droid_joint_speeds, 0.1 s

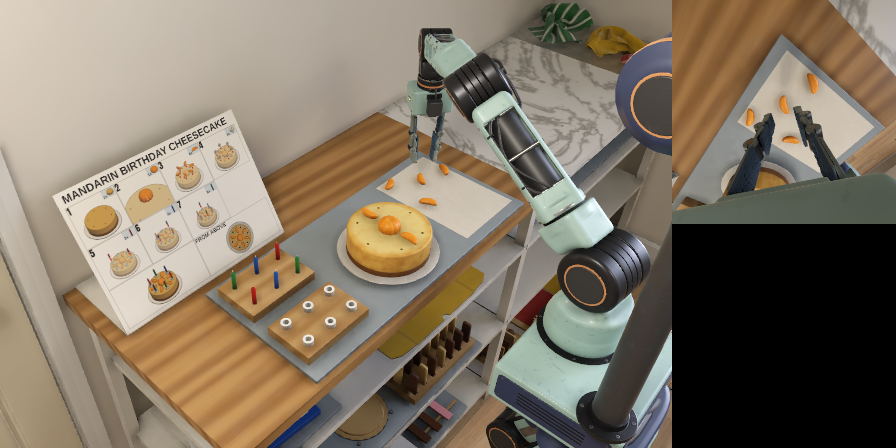R joints 6 56 -43 65 36 73 -9, 581 -294 97, -1 0 -100, -61 -79 0, 36. Torso joints 380. Base. Camera -165 855 1016, 51 -57 -65, -74 -67 1

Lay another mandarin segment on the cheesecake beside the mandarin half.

[0.05, 0.18, 0.11, 0.06, 0.08, -0.24, 0.06, 0.74, 0.000, 0.000, 0.000, 0.00]
